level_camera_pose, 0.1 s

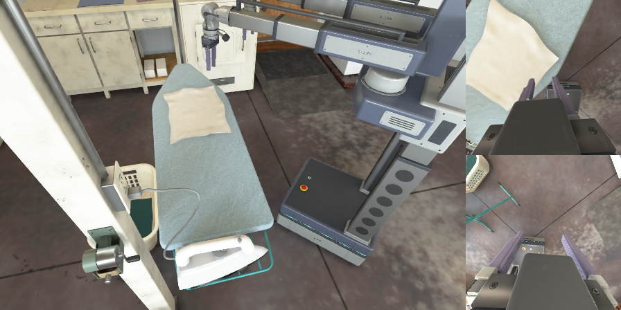R 96 660 1523, 0 100 0, 53 0 85, 80. L -95 660 1177, -3 100 -6, 47 7 88, 36. Camera 1691, 1 74 68, 100 -1 0
R524665631500600500553500585080 L476665544497600494547507588036

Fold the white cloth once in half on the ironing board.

L476665551496600494549507587036
